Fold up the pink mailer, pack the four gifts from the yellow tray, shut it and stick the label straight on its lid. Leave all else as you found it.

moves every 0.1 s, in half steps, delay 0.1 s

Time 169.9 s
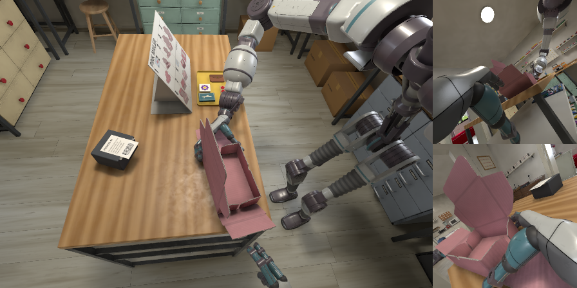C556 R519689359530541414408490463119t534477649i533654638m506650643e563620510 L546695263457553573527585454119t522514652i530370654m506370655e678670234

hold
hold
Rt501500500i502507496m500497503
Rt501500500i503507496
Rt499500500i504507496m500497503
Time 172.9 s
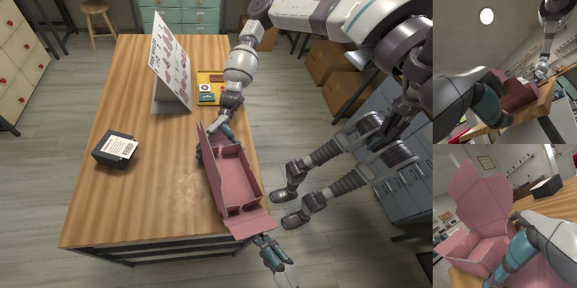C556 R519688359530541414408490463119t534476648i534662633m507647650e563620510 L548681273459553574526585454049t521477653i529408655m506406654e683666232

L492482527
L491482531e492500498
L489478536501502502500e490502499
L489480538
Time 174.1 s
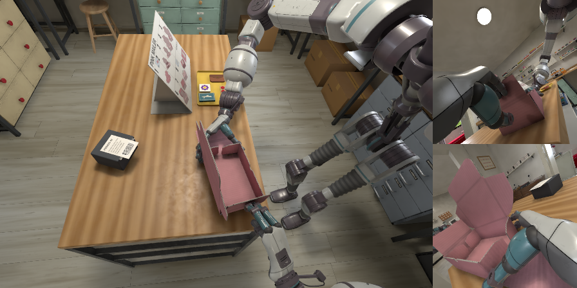C556 R519688359530541414408490463119t534476648i534662633m506647650e563619510 L541672294461552576523586454050t521477653i529408655m506406655e675669234

L490502533
L490500533498502499500i500499499
L488500532500502500500
L488500532500502500500
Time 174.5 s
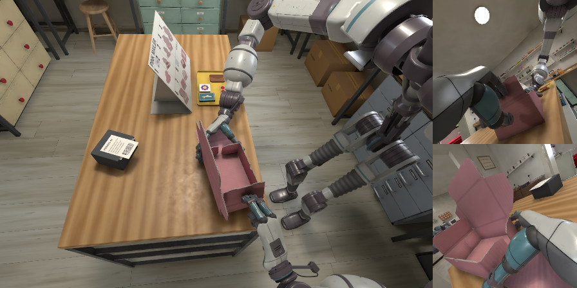C556 R519688359530541414408490463119t533475648i534662633m506648650e563619510 L539673300463552577523585453050t521477653i530408654m506406655e672671235

L493502531498502499500i500497501
Rm499506498 L496502522498502499500
Rm499508497 Li500497501
Rm499508496
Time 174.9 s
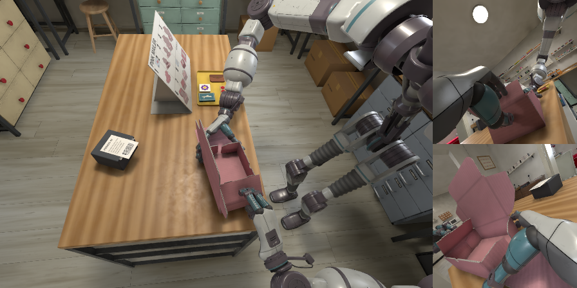C556 R519688360530541414408490463119t533475648i534662633m506649649e563619510 L538673306465553577522585452050t521477653i530407654m506406655e669673237

Ri499499502m500504499
Ri499498503m500500501
Rm501499502 L499502504496500499500e497490489
L496502507491500495500
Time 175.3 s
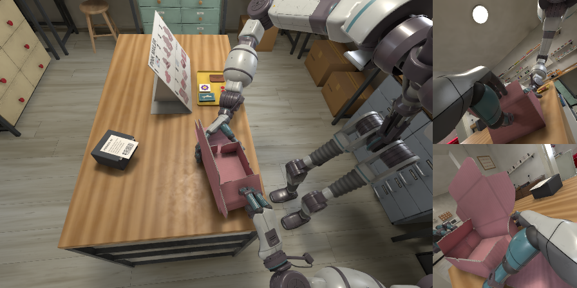C556 R519688360530541414408490463119t533475648i533663633m505657647e563619510 L538673306465553577522585452051t521477653i530406655m506406655e669673237

L495502511485502494500
L495504511483502493500
L495504511483502493500
L497504511485502494500
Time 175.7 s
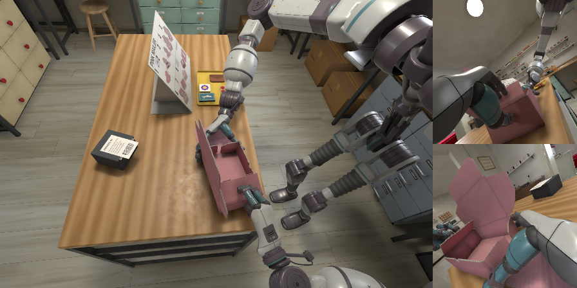C556 R519688360530541414408490463119t533474647i533663634m506656648e563619510 L537673307468560573524580445051t521477653i530406655m506406655e666669232

L497502510483502493500i500501500
L495504509479504492500
L493504508478504491500
L491506508478504491500e465462471
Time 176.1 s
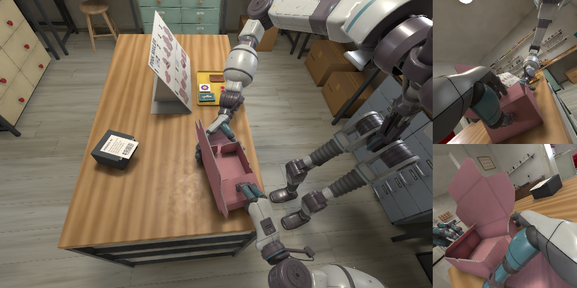C556 R519688360530541414408489463119t533474648i533663634m506656648e563619510 L536674309472569566527572436051t521477653i530406655m506407654e663663228

L489506507478504491500e464464473
L490506505478506491500e461466478
L492506506479504492500m499500500e463472483
L494504507479504492500
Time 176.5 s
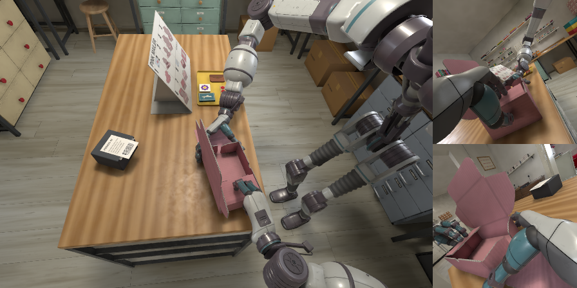C556 R519688360530541414408489463119t533475648i533662634m506656648e563620510 L535676310478580556529560425051t521477653i530406655m506406654e656657223

L496506507481504492500m499501500
L496504505481504494500m500501501
L498506506481502494500
L498504508479502492500
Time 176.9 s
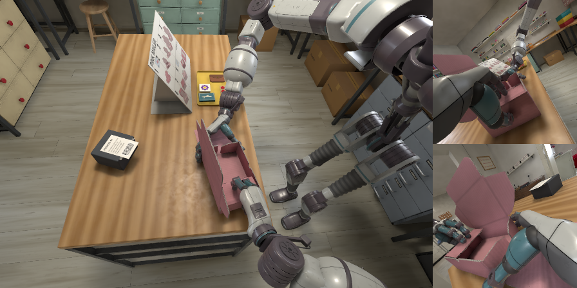C556 R519688359530541414408490463119t533475648i533662634m506656648e563620510 L534677311484588545529548417051t521477653i530406655m505407654e649652220

L498504508479502492500
L496506507481504492500m501501500
L496506505481504494500
L494506505481504494500
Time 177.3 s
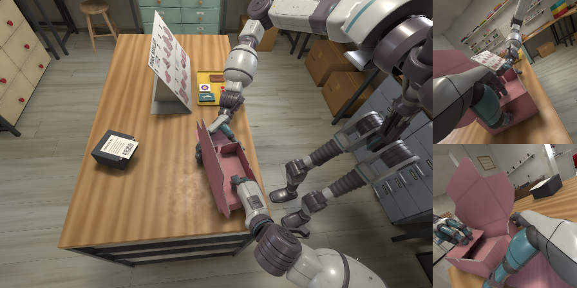C556 R519688359530541414408490463119t533475648i533662634m506656648e563620510 L534679312489594533530535411050t521477653i530406655m505407655e643649219

L497504503485502495500m500500499
hold
Ri501502497m500503499 L500502500
hold
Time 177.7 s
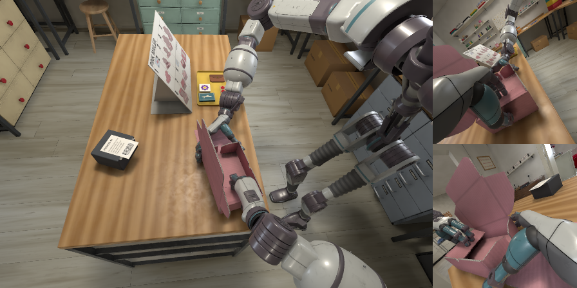C556 R519688359530541414408490463119t533475648i533662634m506656648e563620510 L533679312492597524529525408051t521477653i530406655m506406654e638647219

Ri502502497m500503499
Ri501500500m500502499 L500502500499500498500t500499500i500502500m500499500
Ri500499501m500502499 L503506497493498496500t500495500i500505500
Rm500502500 L504512493487498496500i500505500
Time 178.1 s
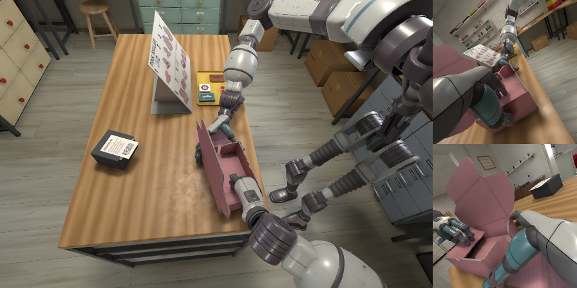C556 R519688359530541414408490463119t533476648i535664631m506660647e563620510 L534679312492597524529525408051t521477653i530407655m506406654e638647219

Ri499499501 L505514491483498495500t500501500i500501500
Rm500501500 L505514491483500495500t500497499i500504499m500501500
Ri500498502 L504514493483500495500t500496499
Ri500497503 L502512492485500495500t500495499i500504499m500502500
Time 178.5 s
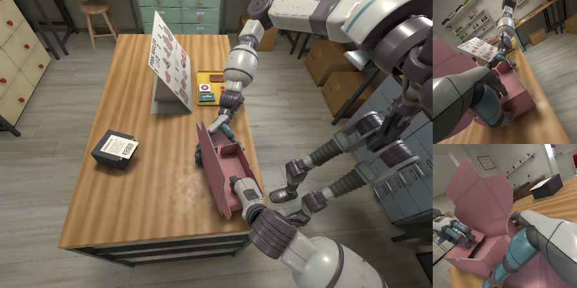C556 R519688359530541414408490463119t534477649i534662633m506662647e563620510 L535682310495599514531515406047t521475653i530409655m506406654e636645219

L502510492485500495500t500497500i500503500
Ri500497503 L502510492485500495500i500503500m500502500
L500506494489500497500t500498500i500503500
Ri500497503 L499504496492500498500m500502500
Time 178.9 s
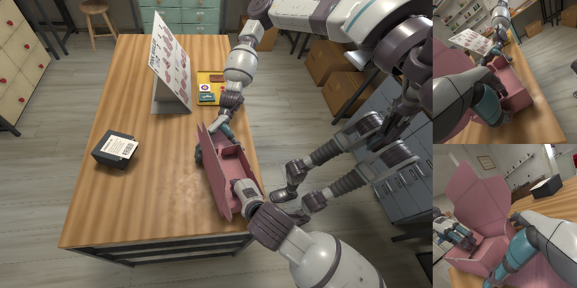C556 R519688359530541414408490463119t534477649i534659636m506662646e563620510 L535684308499600503531504405040t521470652i530412654m506408654e633644219

Lt500498500i500503500
Lt500498500
Ri500501500 Lt500498500m500501500
Lt500497500i500503500m500502500
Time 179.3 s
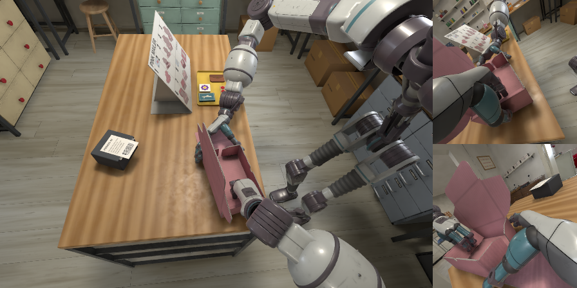C556 R519688359530541414408490463119t533477649i534656639m506662646e563620510 L535684308500600500531500405037t522469652i530414654m506410654e632644219

Ri500502499
Ri500503498 Lt501488501i501508501m499509502
Lt499491502i501508501m499509502
Lt497492502i502508501m500509502
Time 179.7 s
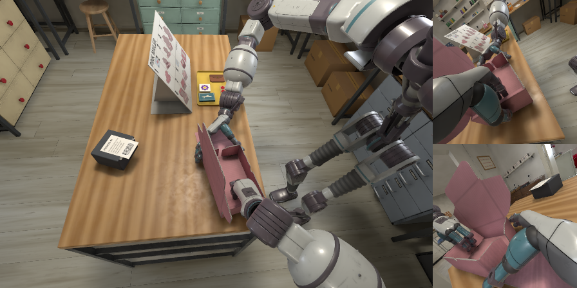C556 R519688359530541414408490463119t533477649i534659637m506662646e563620510 L535684308500600500531500405032t522467653i530415655m506413655e632644219

Lt498487500i501508500m500509501
Lt499479497i500508500m500509501
Lt501472493i498508500m500510500
Lt499477494i497510498m500511498
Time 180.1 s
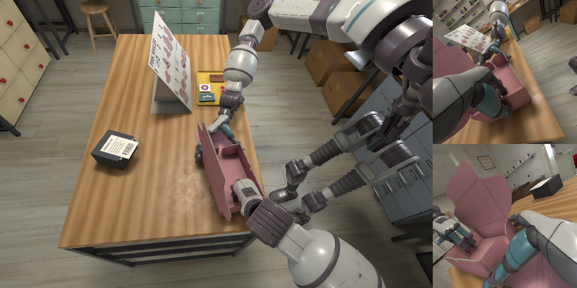C556 R519688359530541414408490463119t534477649i534661636m506662646e563620510 L535684308500600500531500405020t520462656i532421657m505421659e632644219

hold
L498504499t496496497
Lt495499498
Lt495498497
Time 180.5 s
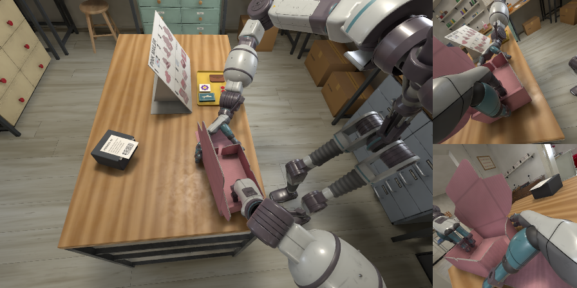C556 R519688359530541414408490463119t534477649i534661636m506662646e563620510 L535684308499600501531501405020t518463656i529423657m504422659e632644219

Lt497488496
Lt499478495i499506499
Lt501469492m501505498
L501500498504500499500
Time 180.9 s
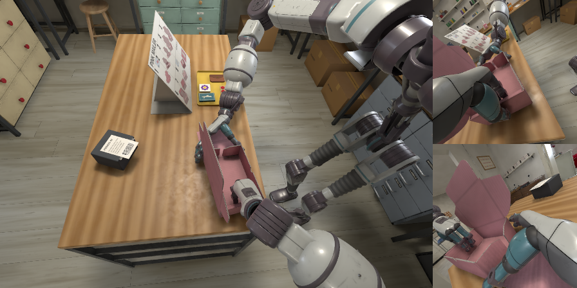C556 R519688359530541414408490463119t534477649i534661636m506662646e563620510 L535684308499600500531501405020t516467655i529427656m504426659e632644219

L501500498510500501500t502475494
L501498496513500504500t504470492
L503498497513500504500m501509497e523498492
L503498497513500504500t504470491
